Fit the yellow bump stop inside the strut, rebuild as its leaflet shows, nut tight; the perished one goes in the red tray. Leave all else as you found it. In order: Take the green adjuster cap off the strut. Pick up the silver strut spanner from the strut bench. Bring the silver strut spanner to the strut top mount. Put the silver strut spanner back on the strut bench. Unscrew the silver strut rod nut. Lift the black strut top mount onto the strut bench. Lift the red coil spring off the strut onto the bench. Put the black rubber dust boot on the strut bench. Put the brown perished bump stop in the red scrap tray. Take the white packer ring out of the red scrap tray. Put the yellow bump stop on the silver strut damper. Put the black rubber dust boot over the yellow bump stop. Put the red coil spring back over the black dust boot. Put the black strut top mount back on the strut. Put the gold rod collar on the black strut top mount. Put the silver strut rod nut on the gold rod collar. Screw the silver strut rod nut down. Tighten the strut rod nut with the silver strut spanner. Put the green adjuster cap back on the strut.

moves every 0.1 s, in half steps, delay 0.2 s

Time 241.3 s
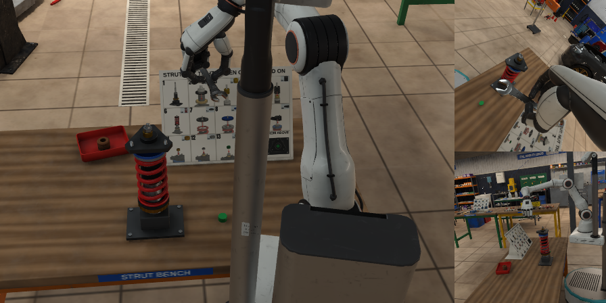C539 R485697568509600501406509468003t525547655i526582656m509562596r486559584l470557577e539624485

R397494475500488502500
R395494474500488500500
R397496476502488500500
R396500478502488502500
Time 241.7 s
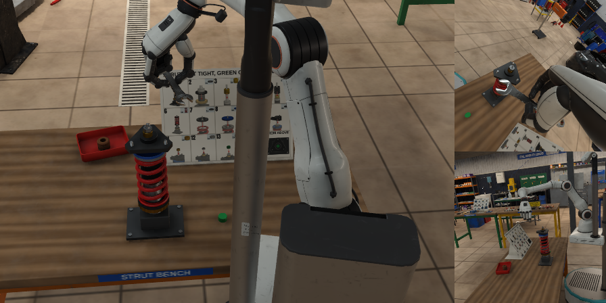C539 R464697563510600501409509460003t525547655i526582656m509562596r486559584l470557577e530628488

R401508477500488502500
R413518478500490502500
R449534479502494502500
R487546483502498502500
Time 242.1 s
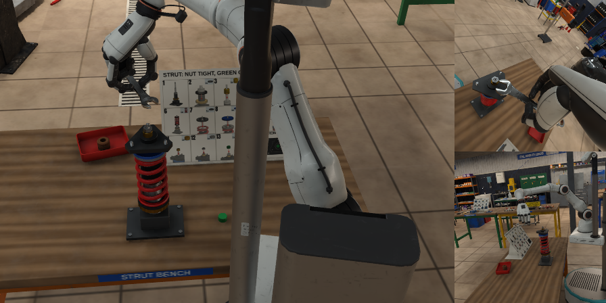C539 R439698558511599502413511451003t525547655i526582656m509562596r486559584l470557577e518636494

R513538484
R520524484
R515506487
hold
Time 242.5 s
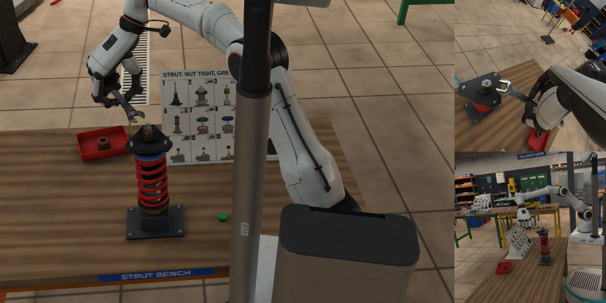C539 R432707554511599502415511449003t525547655i526582656m509562596r486559584l470557577e515637493

hold
hold
hold
hold
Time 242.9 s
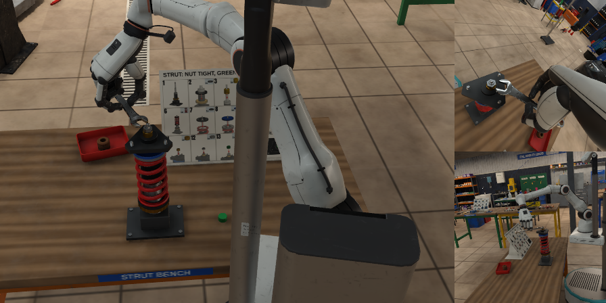C539 R434708553510599503415510449003t525547655i526582656m509562596r486559584l470557577e516635491

R504496499
hold
hold
hold
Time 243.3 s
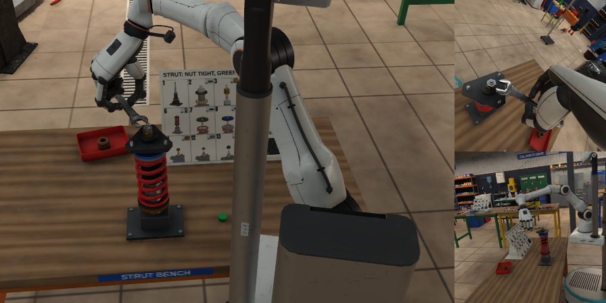C539 R434708553510599502415510449003t525547655i526582656m509562596r486559584l470557577e516635491

R503498496
R504498493500498500500
R504500489
R505500487500498500500
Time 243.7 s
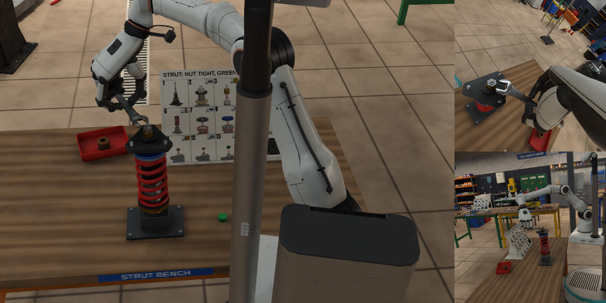C539 R434708553510599502415510449003t525547655i526582656m509562596r486559584l470557577e516635491

R507498487
R511498488
R511496488
R500496500
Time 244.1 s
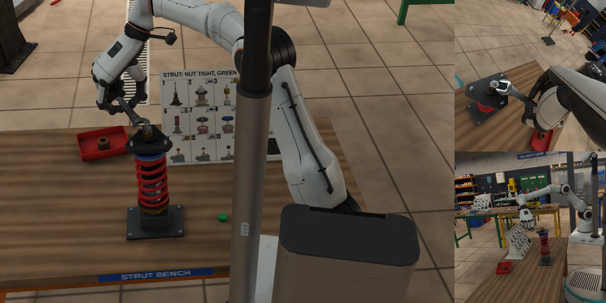C539 R435709551511599502416510448003t525547655i526582656m509562596r486559584l470557577e517633490

hold
hold
hold
hold
